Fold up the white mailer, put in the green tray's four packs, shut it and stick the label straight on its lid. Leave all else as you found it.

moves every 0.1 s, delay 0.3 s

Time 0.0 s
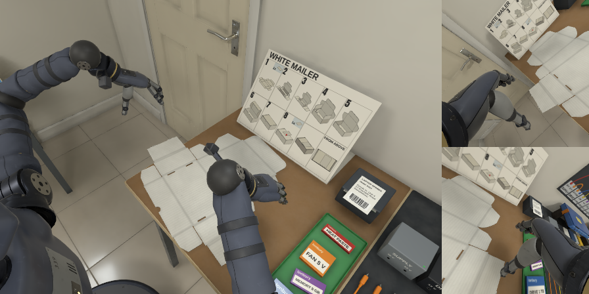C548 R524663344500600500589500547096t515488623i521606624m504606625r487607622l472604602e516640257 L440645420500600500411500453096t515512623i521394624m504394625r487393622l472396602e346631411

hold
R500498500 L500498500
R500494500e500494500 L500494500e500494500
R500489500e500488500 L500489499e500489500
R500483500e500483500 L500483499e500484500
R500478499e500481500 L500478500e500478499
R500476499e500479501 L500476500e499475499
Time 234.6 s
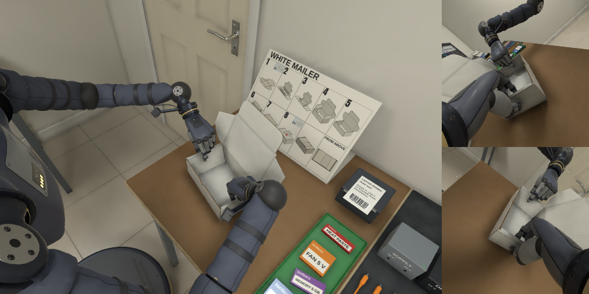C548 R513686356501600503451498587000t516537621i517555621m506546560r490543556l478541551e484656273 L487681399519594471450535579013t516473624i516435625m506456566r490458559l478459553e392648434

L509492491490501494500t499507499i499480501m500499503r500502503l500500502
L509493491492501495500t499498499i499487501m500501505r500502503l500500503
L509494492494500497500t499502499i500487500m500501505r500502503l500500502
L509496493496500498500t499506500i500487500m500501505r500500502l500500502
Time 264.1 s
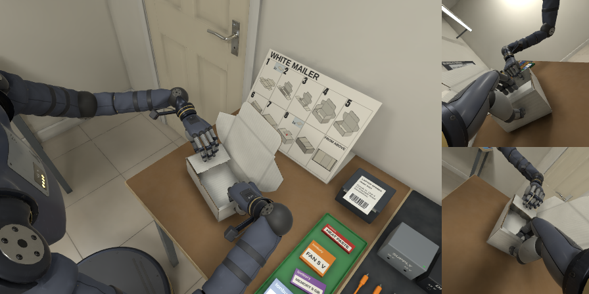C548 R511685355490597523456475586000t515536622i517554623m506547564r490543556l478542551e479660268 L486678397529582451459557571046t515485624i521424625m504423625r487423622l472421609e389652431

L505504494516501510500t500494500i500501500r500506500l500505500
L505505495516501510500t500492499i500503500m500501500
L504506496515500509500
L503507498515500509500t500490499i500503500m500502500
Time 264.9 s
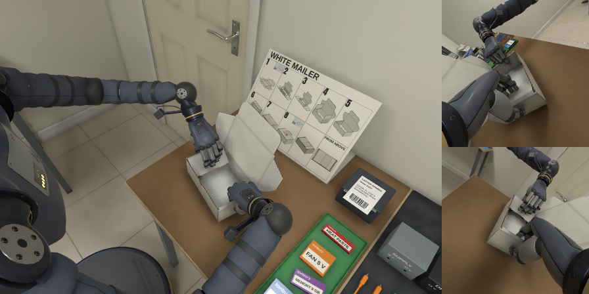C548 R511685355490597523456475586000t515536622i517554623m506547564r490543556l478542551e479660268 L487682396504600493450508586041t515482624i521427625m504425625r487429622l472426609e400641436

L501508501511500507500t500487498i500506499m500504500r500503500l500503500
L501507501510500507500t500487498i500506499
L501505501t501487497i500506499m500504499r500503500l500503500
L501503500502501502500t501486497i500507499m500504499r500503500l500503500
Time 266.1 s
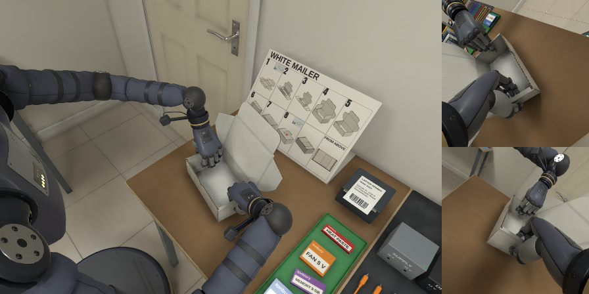C548 R511685355490597523456475586000t515536622i517554623m506547564r490543556l478542551e479660268 L486686399490598518451479585015t515469623i520441624m504437624r487437622l472435609e407636435

L503502498498500499500t502477491i500508497m500502499
L502502499495500498500t502475491i500509497
L501501500493500497500t503473490i499510497m500504499r500502500l500501500
L501501501493501496500t502473489i499511496m500504499
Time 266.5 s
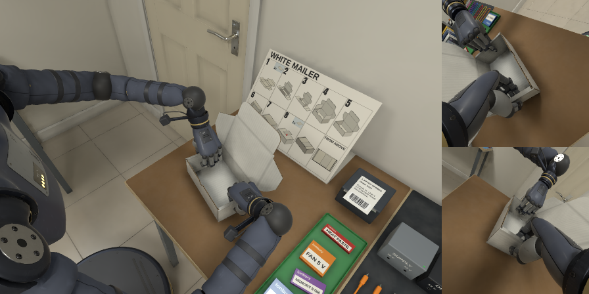C548 R511685355490597523456475586000t515536622i517554623m506547564r490543556l478542551e479660268 L486686399490598518451480585012t515468623i521442624m504440623r487440622l473439609e407637435

L501501500493501496500t503473488i499512495m501505499r500503500l500502500
L501500500493500497500t503473488i499513495m501505499r500503500l500503500
L501500500494500497500t503473488m500505499
L501501500495500497500t503472487i500514494m500506498r501506498e494501503
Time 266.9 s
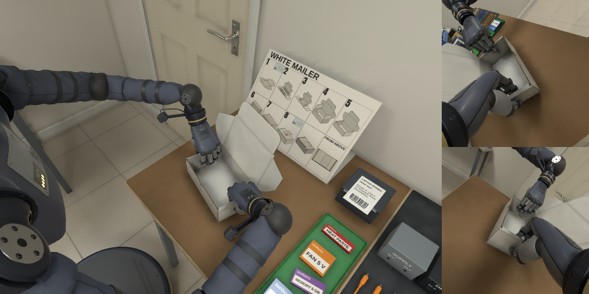C548 R511685355490597523456475586000t515536622i517554623m506547564r490543556l478542551e479660268 L485685400496599509450490586005t515463622i521444623m504443623r487442622l473440609e402639436

L502501499496500498500t503471486i500516493m500508497r501507497l500501500
L502501499t504470485i500517493r501507497
Lt504469485l501502499
Lt504468484l501502499
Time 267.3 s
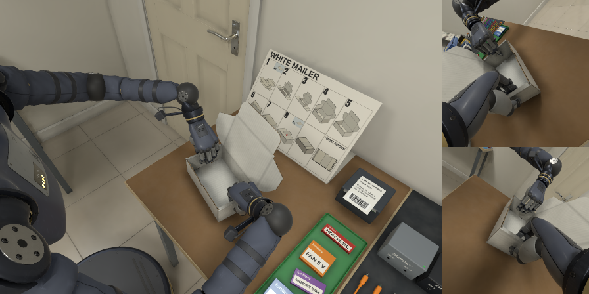C548 R511685355490597523456475586000t515536622i517554623m506547564r490543556l478542551e478660268 L485685400499600503450497586004t515462623i521444624m504443624r487443622l472442609e400639437

hold
L501502499
hold
L501503499501500502500
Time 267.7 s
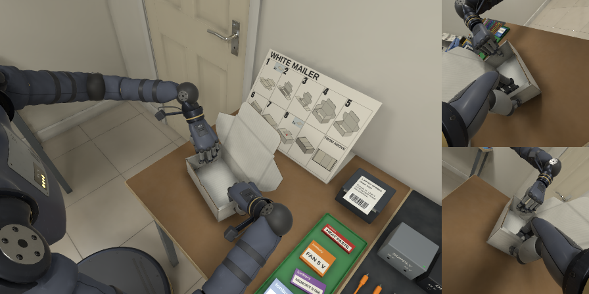C548 R511685355490597523456475586000t515536622i517554623m506547564r490543556l478542551e478660268 L485685400500600502450498586003t516463623i524445624m504444624r488443622l473443609e400639437

L502505498504499504500m501508496
L502507498507499505500
L501509498508499505500
L501512498508499505500
L501514499507500506500
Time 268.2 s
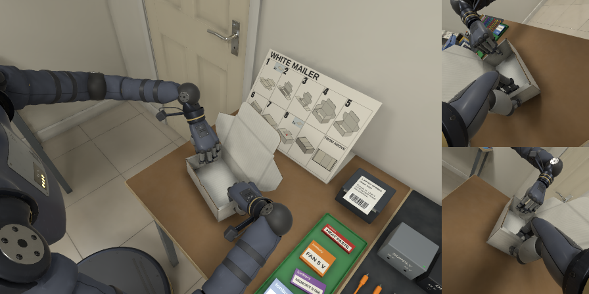C548 R511685355490597523456475586000t515536622i517554623m506547564r490543556l478542551e479660268 L485685400496600508449491586003t516463623i524445624m505444623r488444622l473444609e402638437

L501516499505500505500t504466482i496514493m499506498
L500517500
L500517501
hold
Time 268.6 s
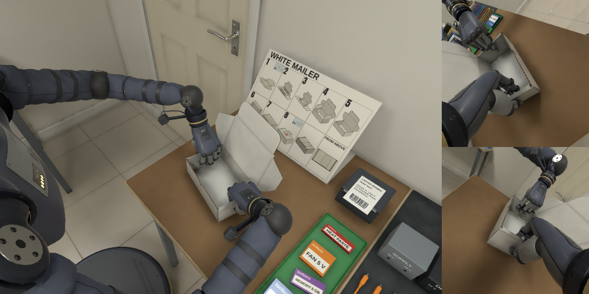C548 R511685355490597523456475586000t515536622i517554623m506547564r490543555l478542551e479660269 L486686399491598518449480584004t516464623i523447623m505445622r488445621l473444608e406636436

hold
L500516502
hold
hold
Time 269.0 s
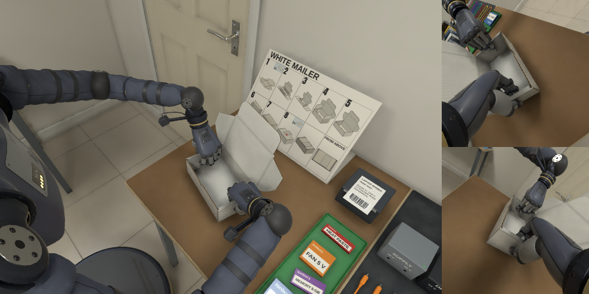C548 R511685355490597523456475586000t515536622i517554623m506547564r490543556l478542551e479660269 L485686399491598518449480584004t515465623i522447623m504446622r488446621l473444608e406636435

L500516502
L500518501503500504500
L501521501506500506500
L501522500508500507500
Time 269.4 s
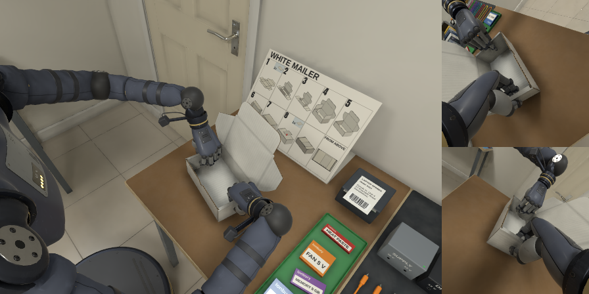C548 R511685355490597523456475586000t515536622i517554623m506547564r490543556l478542551e479660269 L485686399491598518449480584004t515465624i522447623m504446622r488446621l473444608e406636435

L500522500508500507500
L500521501506499506500
L500520502505499506500
hold
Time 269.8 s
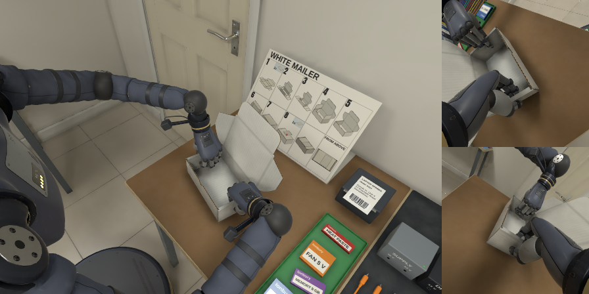C548 R511685355490597523456475586000t515537622i517554623m506547564r490543556l478542551e479660269 L486688399486595528451469581004t515467624i522449621m504446622r488447620l473444608e411635433

hold
hold
L499513502
L499508502t503470488i499508497m501503499r500501500
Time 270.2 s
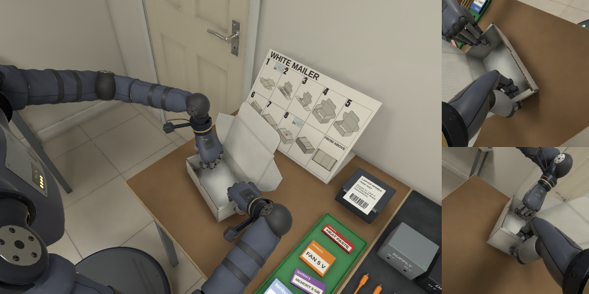C548 R511685355490597523456475586000t514537622i517554623m506547564r490543556l478542551e479660269 L486688399483594531451465580005t515468624i522449621m504446622r488447620l473444608e412635432

L500505502501500503500t501490497i499503499m500501499r500501500
L499503502499500501500t500501500i500500499m500500499r500500499l500499500
L499499502495500498500t500502500i500499500m499498500r500498500l500498500
L499494503490500495500t500503500i501497500m500497500r500497500l500496500
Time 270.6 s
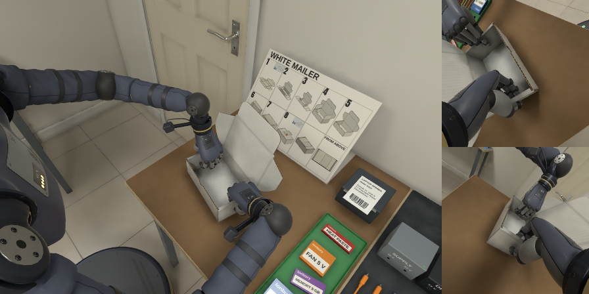C548 R511685355490597523456475586000t515537622i517554623m506547564r490543556l478542551e478660268 L486688399483594530452465580006t515468623i522448622m504445623r488447620l473444608e412635433

L499489504487500493500t500504500i501496501m500496501r500496500l500495500
L499488504487500493500t500506500i500490502m500491501r500490500l500491501
Ri506472484m500498499 L501493503492500496500t500504501i500486503m500491502r500489501l499490501
L502499501497500499500i499490503m500492502r500491501l499492500
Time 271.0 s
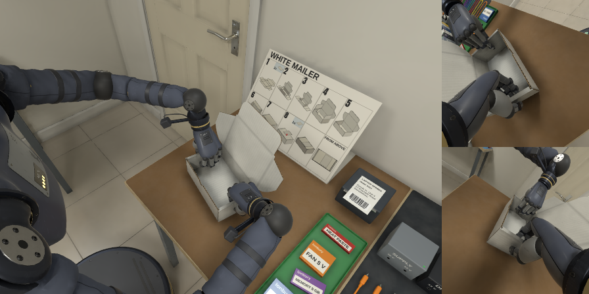C548 R511685354490597523456475586000t515537622i517554623m506547563r490543556l478542551e478660268 L485685399490598518450480584013t515471624i522444622m504442623r488443620l474440608e406636436

Li499496501r500495501
Ll500498500
hold
hold
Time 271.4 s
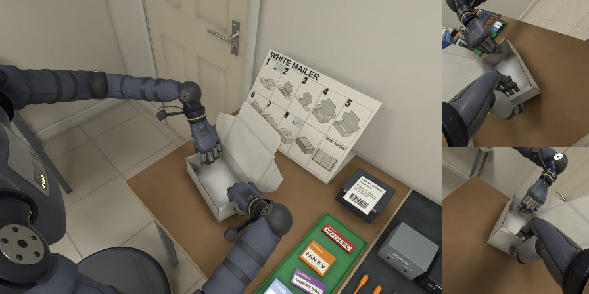C548 R511685354490597523456475586000t515536622i517554623m506547563r490543555l478542551e478660268 L485683399494599511449488585028t515475624i522432625m504433625r488432621l473430609e403637437

L502502501i500499500
L503503502
hold
hold
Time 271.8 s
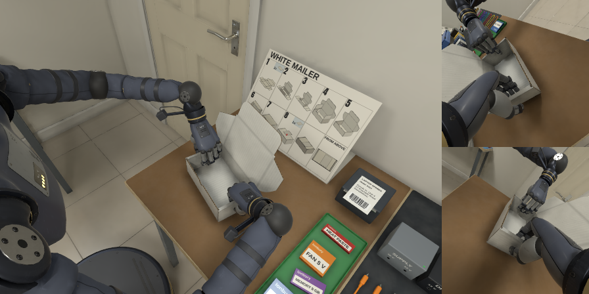C548 R511685354490597523456475586000t515536622i517554623m506547563r490543555l478542551e478660268 L485683399494599511449488585028t515475625i521432625m504432625r488431621l473429609e403637437

hold
L503489503495500498500
L505478505491499495500t500497500i500503500m500502500r500503500l500503500
L504474506492499495500t501493499i500502500m500501500
L501477504495500497500t500496500m500503500
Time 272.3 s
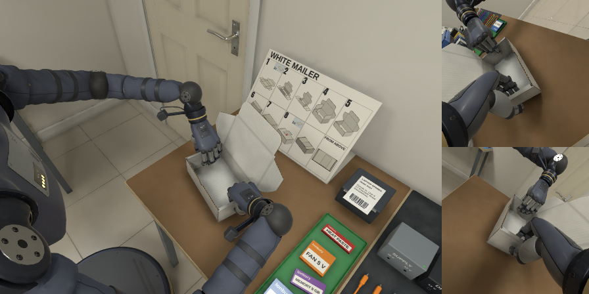C548 R511685354490597523456475586000t515536622i517554623m506547563r490543556l478542551e478660268 L486683400494599510449488585028t515475625i521432625m504432625r488431621l473429609e403637437

L501486503t500495500i500504500m500505500r500505500l500505500
L501496503
L501503502t500496500i500504500m500505500r500505500l500505500
L501505502t500496500i500504500m500505500r500505500l500505500
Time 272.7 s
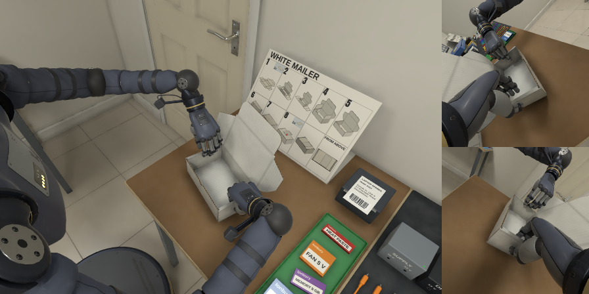C548 R511685355490597523456475586000t515536622i517554623m506547563r490543556l478542551e478660268 L486672401500600500448500585021t515470624i521434625m504434625r488434621l473432609e401635439

L501509501t500496500i500504500m500505500r500505500l500505500
R498516500 L501513500t500496500i500504500m500505500r500505500l500505500
R498517500498500501500 L502515500t500496500i500504500m500505500r500505500l500505500
R499519499497500501500 L502515501t500495500i500504500m500505500r500505500l500505500
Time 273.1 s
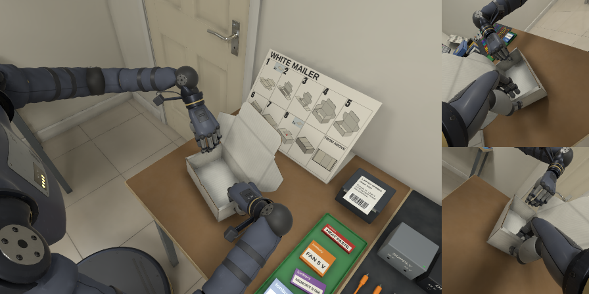C548 R511685354490597523456475586000t515536622i517554623m506547563r490543556l478542551e478660268 L486673402500600500448500585010t515466624i521439625m504441625r488441622l473439609e400636439

R499521499496500501500 L501516502t500495500i500505500r500504500l500504500e498502500
R499522500496500501500 L500517502t500495500i500505500m500499503
L500516503t500492497i500503499m500495503l500503500
R499522499
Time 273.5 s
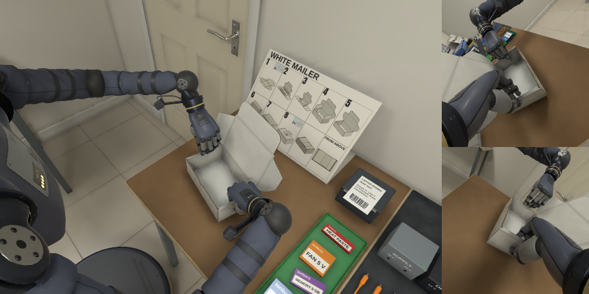C548 R511686355491597522456476586000t515537622i517554623m506547563r490543556l478542551e479660269 L486676401501600500448501585000t515461625i521444625m504452621r488447622l473445609e400637439

hold
hold
hold
L500518503502499505500
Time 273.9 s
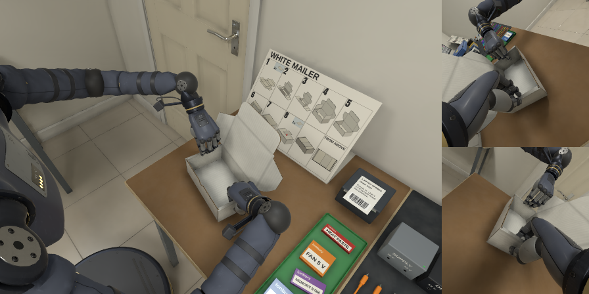C548 R511686355492597521456478587000t515537622i517554623m506547562r490543556l478542551e479660269 L487676401502600500448501586000t515460624i521445625m505453621r488447622l473448609e400637439

L500520504504499506500
L500522504506500507500
L500524504506500507500
L500525505504499507500
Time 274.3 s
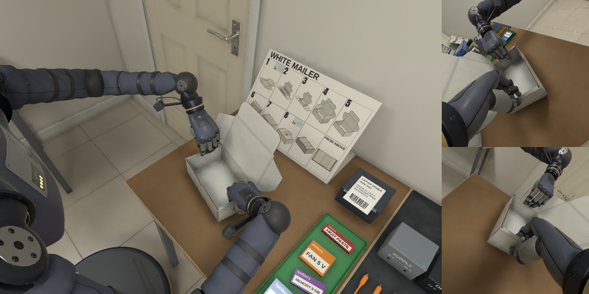C548 R511686355492597521456478587000t515537622i517554623m506547562r490543556l478542551e479660269 L487676401502600501448500585000t515460624i521445625m505453621r488447622l473449609e400636439

L499525505502499506500
L499525505501499505500
hold
hold
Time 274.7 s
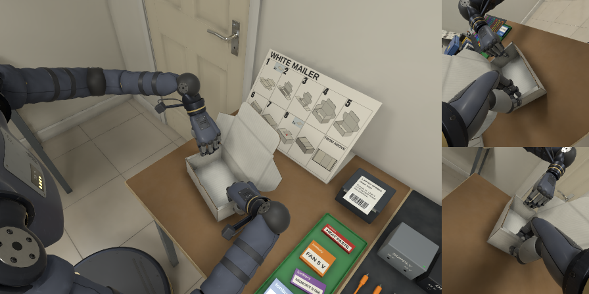C548 R511686355492597521456478587000t515537622i517554623m506547562r490543555l478542551e479660269 L487677401498600509449491585000t515461624i521446625m505454620r488448621l473449609e404635438

R501518499 L499518506497499503500
R501514499499499503500t503524490i504478489 L499512506495499502500
R501511499500499503500t501508497i501492497m500499500 L499503505494499501500
R501508499501500503500t500499500i500501500m500501500 L500495503495499500500t501494498m500496503r500501500
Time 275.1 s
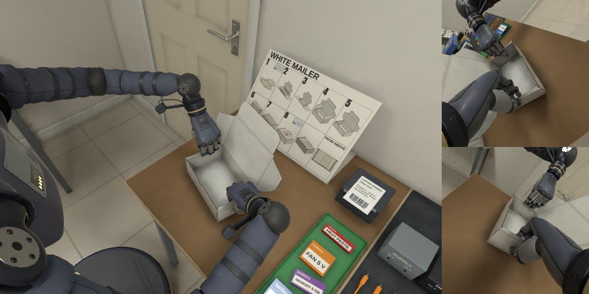C548 R511686355492597521456478587000t515537622i517555623m506547562r490543555l478542551e479660269 L487677401498599510448490585000t515461624i521446625m505454620r488448621l473449609e403635438

R501503499t500498500i500502500 L501488501495500499500t500499500i500501500m500499500r500501499
R501498499t500497500i500503500 L502484498496500498500t499504501i500499500m500502498r500500499l500499500
R501493500t500496500i499503500m500499500 L504488492497500499500t499513501i500491500m500491500r500489500l500488500
R500490500t500493501i499507501m500498503r500499502l500499501 L505494486498500499500t500507500i500496500m500493502r500493500l499491500
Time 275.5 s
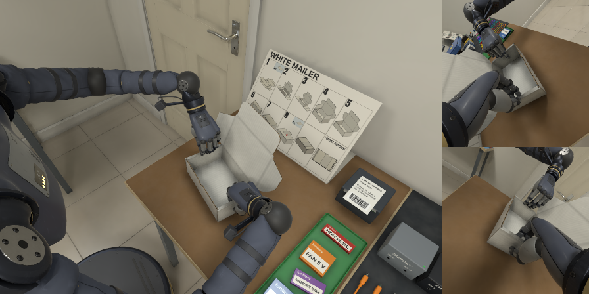C548 R511686355489597522455475586002t515535622i516556624m506548562r490543555l478542551e479660268 L486675401499600503448497585000t516457623i521446625m504450623r488447622l473449609e401635439

R500493500i499507501m500497507r500498506l501498505 L508498480t500512500i500489500m500485503r500489500l498486500
R500498500t500496502m500496507r500498505l500498504 L512502476t500504500i500496500m500493502r500496500l500494500
Ri499503500m500499506r500497504l501498506 L518511471499500500500t500511500i500489500m500487501r500490500l500488500
Rt501499501i500502501m500500502r500499505l500499504 L521523469t500503500i500497500m500496500r500496500l501496500
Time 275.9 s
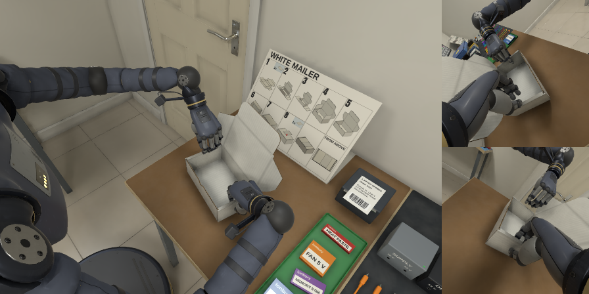C548 R511683354488597522456475586008t514531622i516561624m506547563r490543556l478542551e479660268 L488670398500600499448501586009t515466624i521440625m504444623r487440622l473440609e402635439

Rm500500502l501500504 L516537477t500510500i500490500m500489500r500490500l500490500
Rm500500502r500501503l500500502 L508545488t500516500i500485500m500484500r500484500l500485500
L501540497t500520500i500481500m500482501r500484501l500483500
Rm500500502r500500501 L500529500m500486500r500486500l501489499e497508495
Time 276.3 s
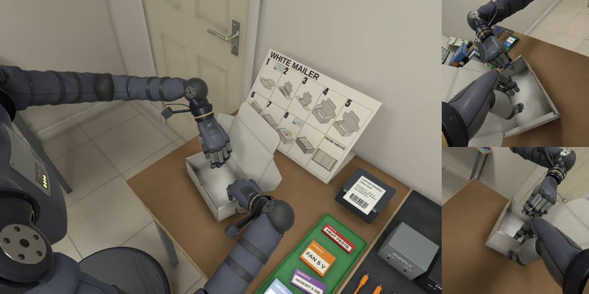C548 R511682354488597522456475586014t515526624i515567625m507544571r490540564l479539558e480659268 L496677385500600498448502586028t515475624i521431625m504432625r487431622l472429610e411639430

L500522500
L499519499l500497499
L498515500
L498515502
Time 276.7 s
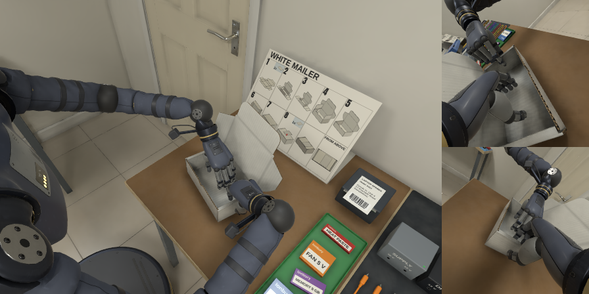C548 R511682355488597522456475586014t515526624i515568626m507543573r490540566l478539559e480659268 L497692384500600498448502586067t515494624i522412625m504412625r487413622l473411609e411643427

Lt501498501
Lt501497501i499499500
Lm499500501
hold
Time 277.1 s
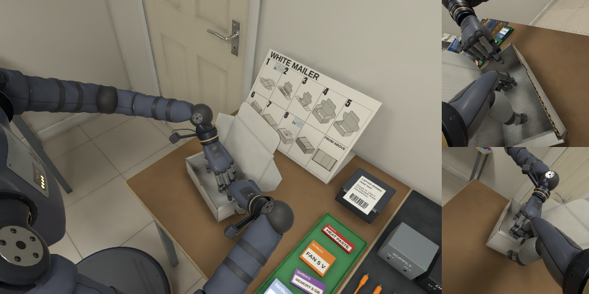C548 R511682354489597522456475586014t515526624i515568626m507543574r490540566l478539559e479659268 L497692383501600499448501586072t515498624i522411625m504411625r487410622l473409608e412643426

Lt500496501
R503502502 Lm499499501
R504502502 Lt500495501
R503502502
hold
Lt501496500
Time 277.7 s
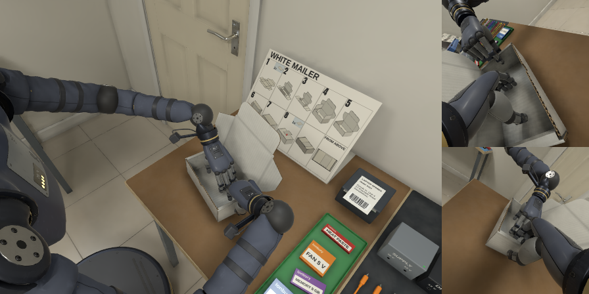C548 R511682354489597522456475586014t515526624i515568626m507543574r490540566l478539559e480659269 L497692383501600499448501586072t515498624i521410625m504411625r487410622l473409608e412643426

R501498501t500497500i500503500 Lt501495500i500503500m500501500
R501489501499500499500 Lt501491500i500505500m500502500
R501479501497500499500t500495500i500504500
R501473501495500498500t500495500i500505500 Lt500493500i500502500m500501500
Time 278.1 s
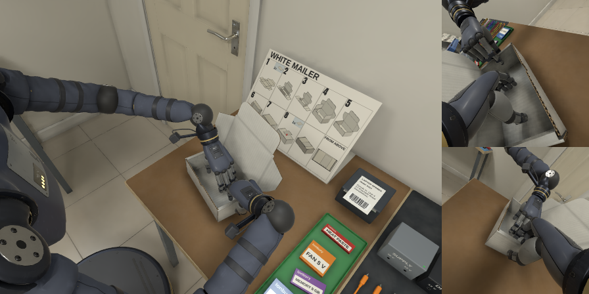C548 R511682354489597522456475586014t515526624i515568626m507543574r490540566l478539559e480659269 L497692383501600499448501586072t515497624i521410625m504411625r487410622l473409608e412643426

R503474500495502499500 Li500501500
R510483495496507505500 Lt500495501i500500501
R516492489497512510500m500500501
R518496486497514512500 Lt500497501m500501501
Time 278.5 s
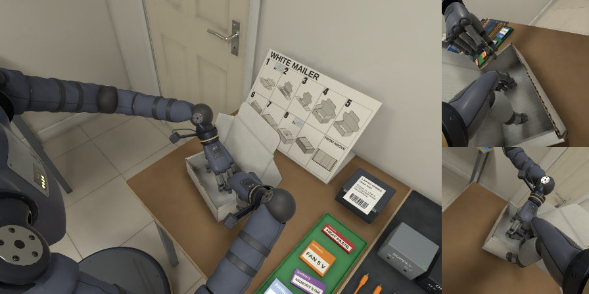C548 R511671354491598517456481588023t515520624i516574626m507543574r490540566l478539559e484656269 L497692383501600499448501586071t515497624i521412625m504411625r487410622l473409608e412643426

R518497486497515512500 Li500499500
R518496486498515512500
R518496487498514513500 Lt500497500
R518497489498514512500 L498515502499500500500
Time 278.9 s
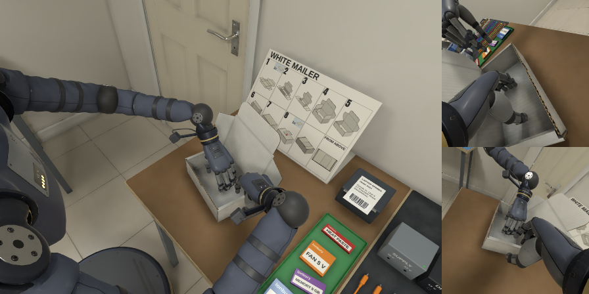C548 R517668348479597516477480595025t515519624i516575626m507543575r490540566l478539559e485654266 L497692383501600499448501586070t515497624i521413626m504412625r487410622l473409608e412643426

R518498491497515512500
R518499492497515512500
R520499494498514512500
R520501497498514512500
